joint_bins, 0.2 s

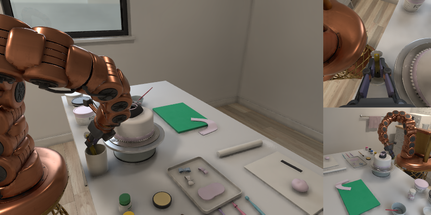R joints 20 4 29 33 -31 23 -112, 292 24 116, -28 56 -78, 90 44 -1, 12. Torso joints 480. Camera 199 -682 550, 42 81 -41, 89 -46 1

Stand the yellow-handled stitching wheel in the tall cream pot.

128 128 128 128 128 128 128 0 128
